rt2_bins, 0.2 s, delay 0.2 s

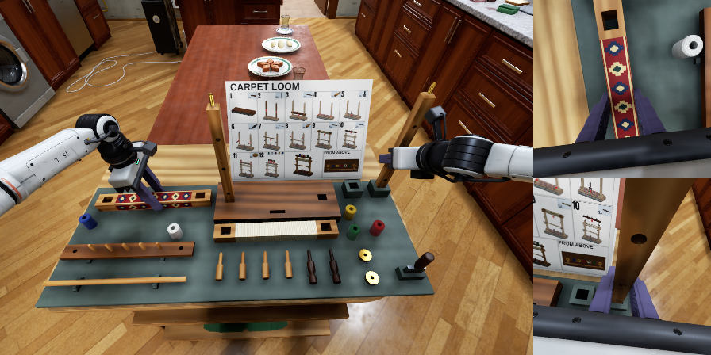R 632 -336 138, 71 1 -71, 2 -100 0, 23. L 574 309 32, 1 -17 -99, -100 -6 0, 39. Base. Head 0 49. Camera 148 0 612, 66 0 -75, 0 -100 0

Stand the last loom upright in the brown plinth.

0 128 129 148 128 128 128 230 122 128 153 131 133 126 199 128 128 128 128 128
